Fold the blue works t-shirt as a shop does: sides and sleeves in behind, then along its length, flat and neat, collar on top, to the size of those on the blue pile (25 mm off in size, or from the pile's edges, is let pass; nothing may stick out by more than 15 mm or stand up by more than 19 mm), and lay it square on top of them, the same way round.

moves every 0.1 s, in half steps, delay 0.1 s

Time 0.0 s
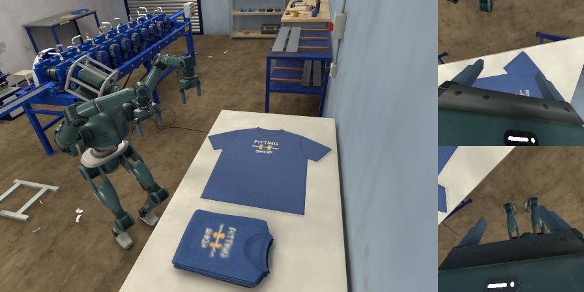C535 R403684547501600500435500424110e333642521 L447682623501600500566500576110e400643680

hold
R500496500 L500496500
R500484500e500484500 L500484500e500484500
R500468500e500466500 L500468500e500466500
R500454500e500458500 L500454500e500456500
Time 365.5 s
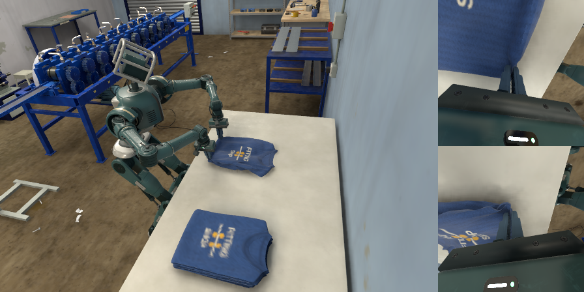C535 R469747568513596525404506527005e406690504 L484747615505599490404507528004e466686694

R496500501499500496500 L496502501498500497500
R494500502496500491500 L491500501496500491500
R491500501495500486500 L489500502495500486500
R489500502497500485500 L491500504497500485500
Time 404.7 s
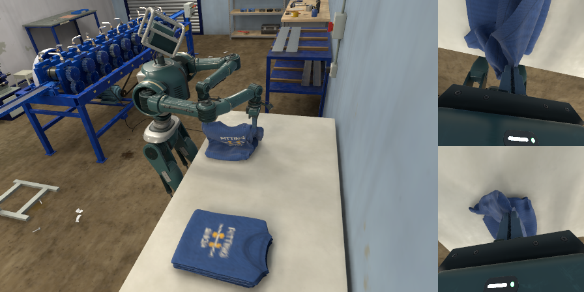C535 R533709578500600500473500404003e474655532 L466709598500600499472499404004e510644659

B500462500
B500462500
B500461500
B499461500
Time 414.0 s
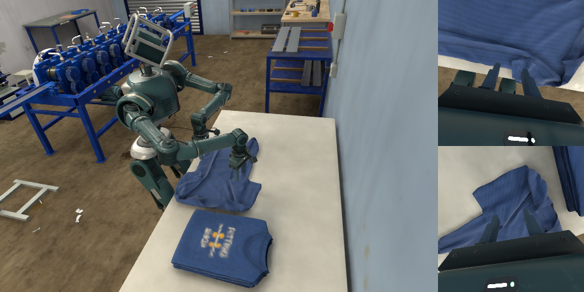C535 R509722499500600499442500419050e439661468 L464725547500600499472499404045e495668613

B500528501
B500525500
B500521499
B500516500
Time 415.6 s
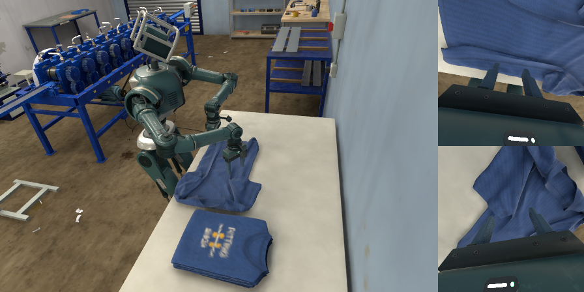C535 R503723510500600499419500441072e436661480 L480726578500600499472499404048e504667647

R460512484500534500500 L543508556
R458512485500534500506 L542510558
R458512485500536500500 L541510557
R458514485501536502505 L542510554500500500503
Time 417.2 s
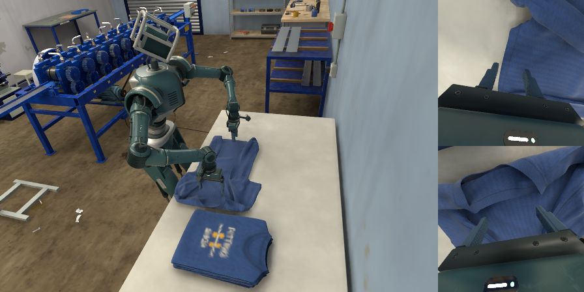C535 R473747500500600500404500527100e408664472 L507750615500600499472499404051e498671686

R500532500 L500522500
hold
R500500500
hold
L500502500
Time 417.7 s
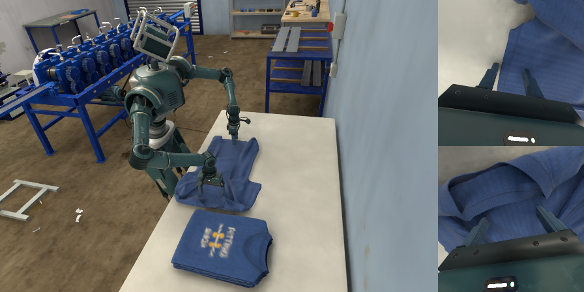C535 R473752500500600500404500527100e410667472 L507754615500600499472499404051e498674685

hold
L500504500500500500492
hold
hold
hold
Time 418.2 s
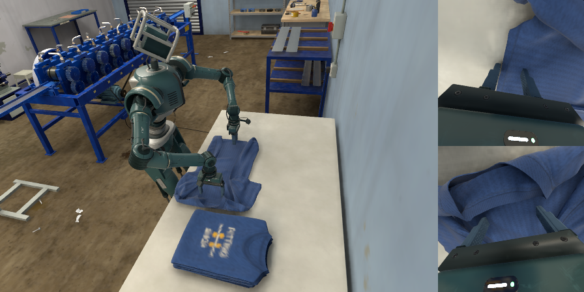C535 R473752500500600500404500527100e410667472 L507754615500600498472498404043e498674685

L499504503502500499490
L499504503502500499490
L499504503501500502503
hold
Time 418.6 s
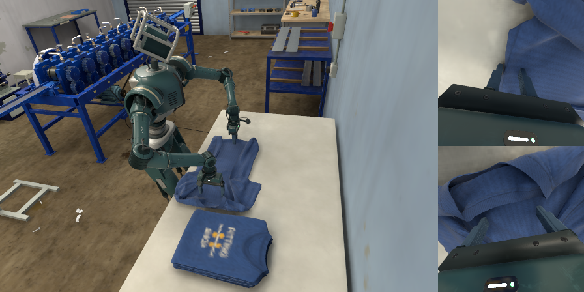C535 R473752500500600500404500527100e410667472 L507754615500600498472499404037e498674685

hold
hold
L501504502502500499490
L501504502502500499490
hold
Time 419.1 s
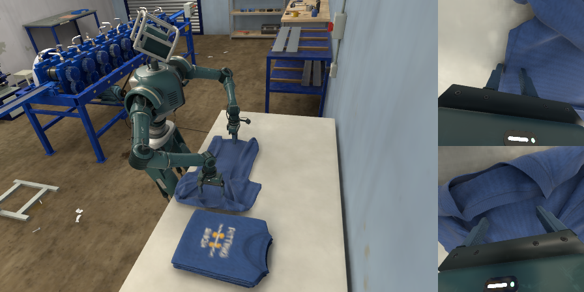C535 R473752500500600500404500527100e410667472 L507754615500600498472498404031e497674685

L499504503500500500503
L499504503500500500495
L499504503503500501490
L499504503503500501500
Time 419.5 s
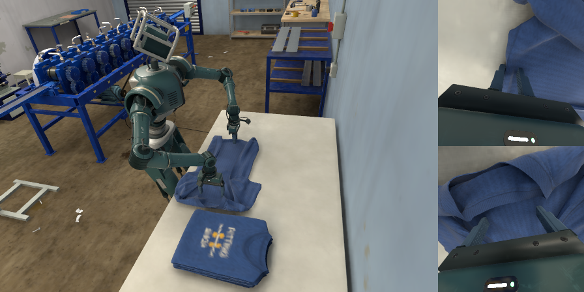C535 R473752500500600500404500527100e410667472 L507754615500600498472498404021e497674686

L499504503502500499504
L499504503500500500496
hold
hold
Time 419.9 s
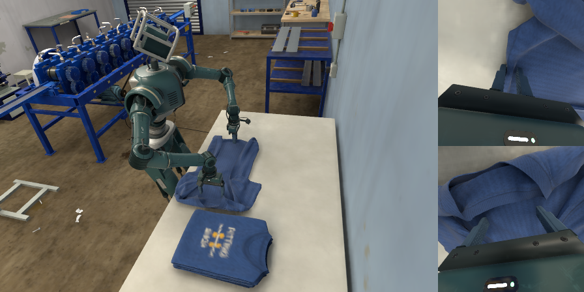C535 R473752500500600500404500527100e410667472 L507754615500600498472498404018e497674685

hold
L501504502503500501493
hold
hold
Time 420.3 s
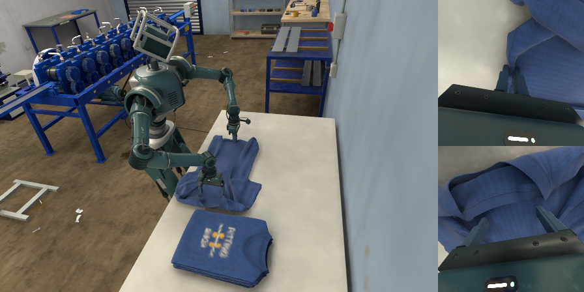C535 R473752500500600500404500527100e410667472 L507754615500600499472499404012e498674685

hold
L501504502500500500495
hold
hold
hold
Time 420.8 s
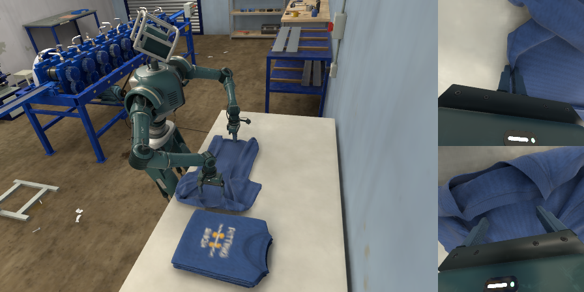C535 R473752500500600500404500527100e410667472 L507754615500600499472499404006e498674685

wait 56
R501500497 L502502506
R500500493 L502498511498500501500
R499500491 L503494512
R497500492 L503492512497500499500
R496500491 L505492514496500501500
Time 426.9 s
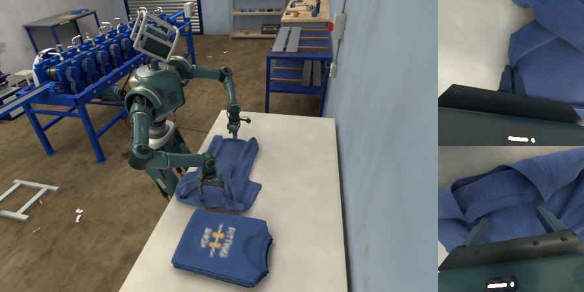C535 R473752498500600500404500527100e409667472 L507753616499600498472498404004e497673687

R497500488 L506492515496500501500
R497500488 L507492517
R498500489500500500497 L505494518497500502500
R497500488 L506498520497500502500
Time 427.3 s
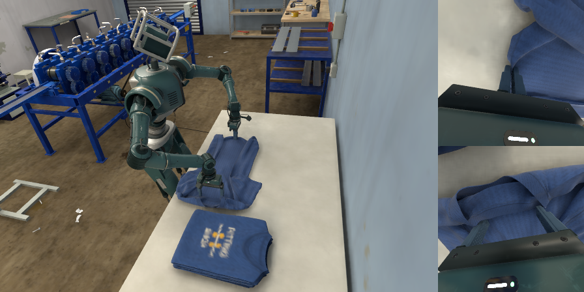C535 R472752496500600500404500527100e408666472 L508752620499600495472495404004e495672692

R497500488 L506500523496500501500
R497500488 L506500523496500501500
R495500486 L506502523496500501500
R496502483 L507502524
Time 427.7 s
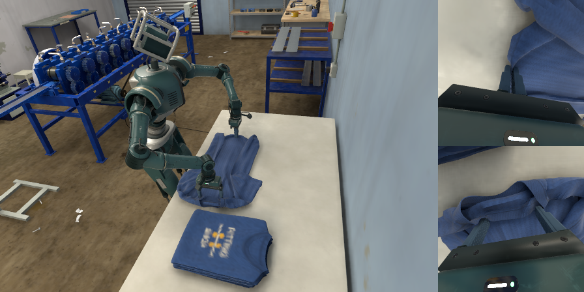C535 R472752493500600500404500527097e407666472 L510751624498600492472491404004e493671697

R497502485500500500503 L507500524497500502500
R495500486 L509500523497500502500
R495500486 L510500525496500501500
R495500486500500500497 L507500524
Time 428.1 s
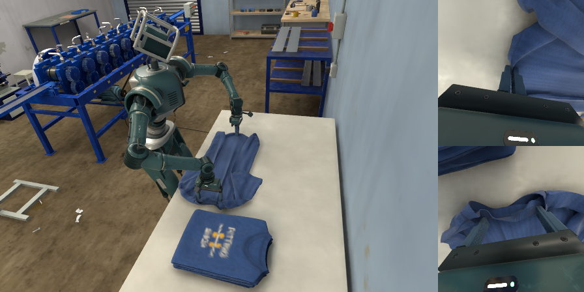C535 R471752490500600500404500527100e405665471 L511751630497599489472489405004e490670701

R495500486 L507500524498500501500
R497500485 L507500524497500502500
R498500487 L507500524
R497500488 L509500523497500499500
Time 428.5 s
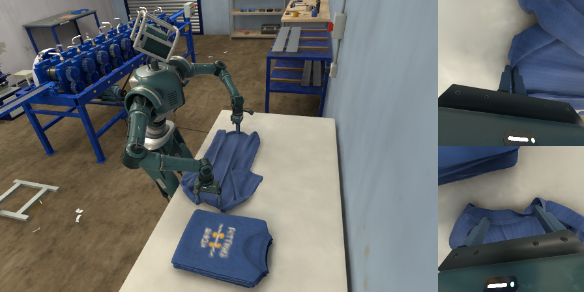C535 R470752487500600500404500527097e404664471 L513751635496599486472486405004e487668706

R497500488 L509502523497500499500
R497502488500500500503 L506502523
R496502491 L505500521498500501500
R496500491 L505500518497500502500e492490513
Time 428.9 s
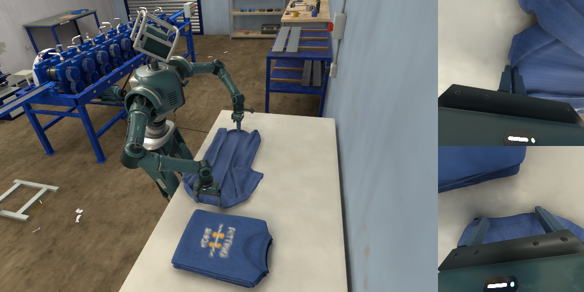C535 R469752484500600500404500527099e403664471 L514752640496599485472484405004e484668709

R496500491 L505500518e496490508
R499500491 L506500515
R498500494 L503500512
L503502508
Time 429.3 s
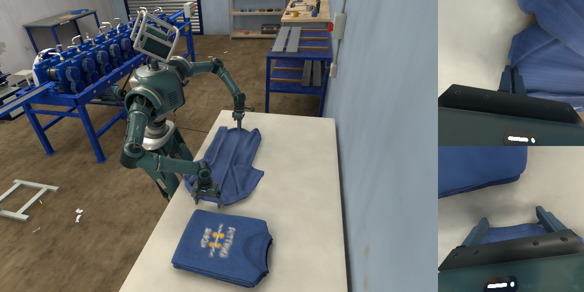C535 R469752482500600500404500527100e402664471 L515752644495598483472482406004e483666711

R499500498 L502500503
hold
L500500500499500498500
hold
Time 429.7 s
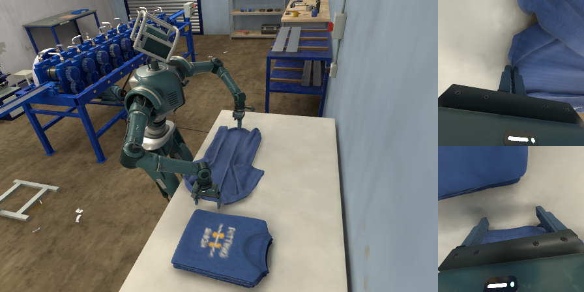C535 R469752482500600500404500527100e402664471 L516752645495598483472482406004e483666711

hold
hold
R503484501500500500495 L503502512500500500526
R507468500500500500489 L506506523
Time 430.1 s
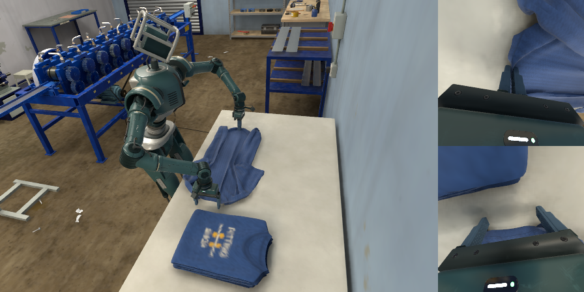C535 R469752482500600500404500527100e402664471 L516752645496598482472482406004e482666712

R510458500 L504504517
R513456501500500500493e503482498 L502502506
R515456504 L503502512
R519458506500500500494 L508502526
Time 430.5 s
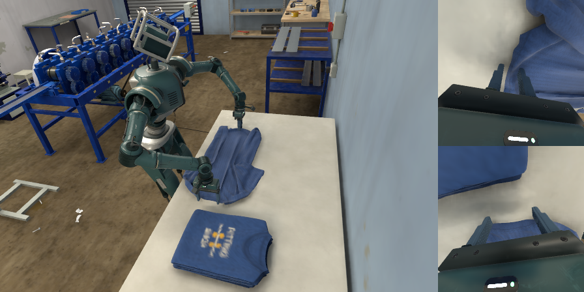C535 R471744482500600500404500527083e401661470 L516752648496598482472482406030e481665713

R522468507 L511502534
R526478509500500500494 L510502537
R532482512 L511502538
R538484517500500500494 L511498538
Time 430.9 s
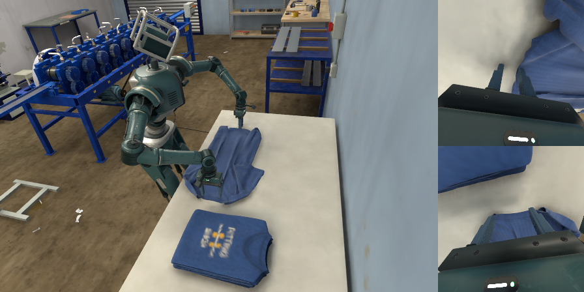C535 R475737483500600500404500527071e404660470 L518753655496598482472482406030e479664715

R546486525 L516490538503500501500
R551488528500500500495 L518482536506500498500
R555490535 L519476521506500498500
R559490537500500500495 L519472504506500498503
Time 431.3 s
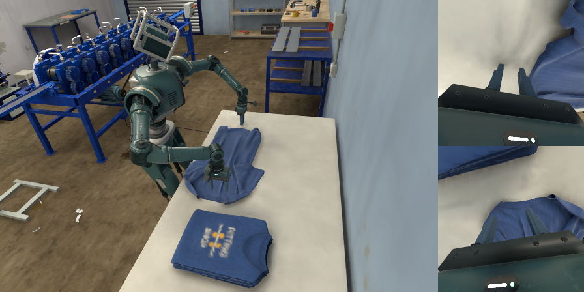C535 R485734488500600500404500527060e413661472 L521751663496599484472484405030e476663718

R560492539 L525466490506500498500
R561494540500500500497 L530464484506500498505
R560496542 L535462481506500498500
R559496540500500500497 L535466476504500499504
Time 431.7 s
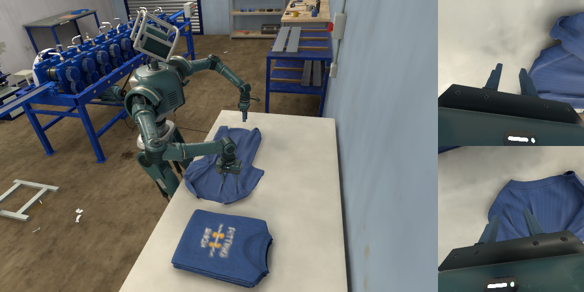C535 R498732497500600500404500527052e427664476 L527744662497599489472488405037e478661716

R555498538 L535470474504500499500
R550500534 L534476475506500498503
R546502532 L531482474
R545502530499500498497 L527486472504500499500
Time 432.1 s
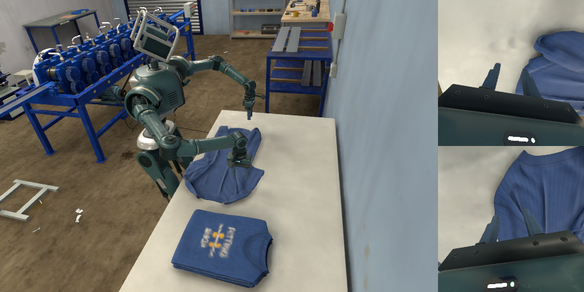C535 R510731506500600500404500527049e439665483 L535737657498600493472492404044e484661711

R542504530 L525488469506500498500
R539506529 L522488468505500497504e526490470
R537506526 L517492469503500498500e522492473
R533506524 L519494470504500499500
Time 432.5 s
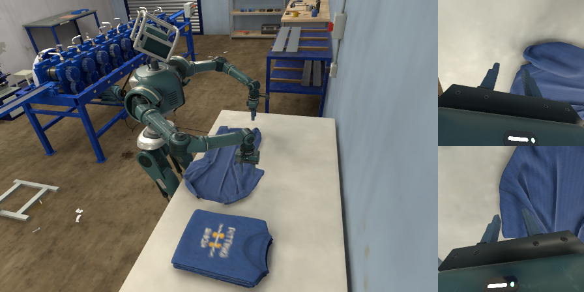C535 R519732512500600500404500527046e448667490 L540734650499600496472496404048e490660704

R529506521 L515496473
R525506519 L513496477502500499500
R513504513 L505500487
L501500494502500499503
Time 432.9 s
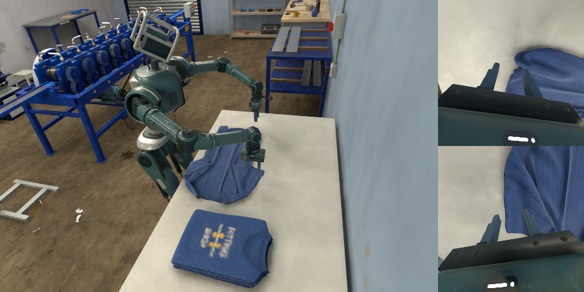C535 R526734517500600500404500527046e454668496 L544733644500600498472498404048e494660698

R499500498
hold
hold
hold
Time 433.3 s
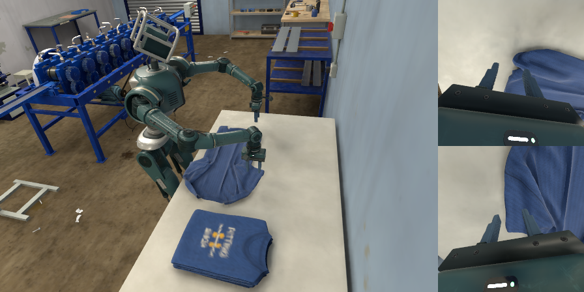C535 R526734518500600499404501527046e455668497 L544733643500600499472499404051e495660698

hold
R500500500
L499500503
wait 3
R503512501500500500497 L497512495500500500497
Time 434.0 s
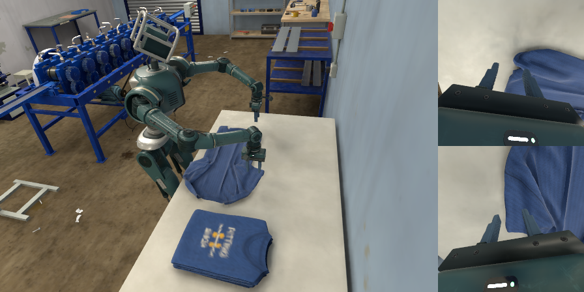C535 R526734518500600499404501527046e455668497 L544733644500600499472499404051e495660698

R506524501 L492524488500500500495
R508534502 L488534486
R509538503 L491538487
R506542501 L493544490
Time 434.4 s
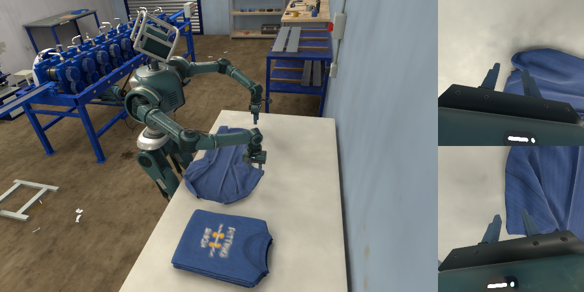C535 R528738518500600500404500527043e456670499 L542738642500600499472499404046e495662697

R506544501 L495546493
R503544501 L499546498
R501540502 L499542498
R500534500 L499538498
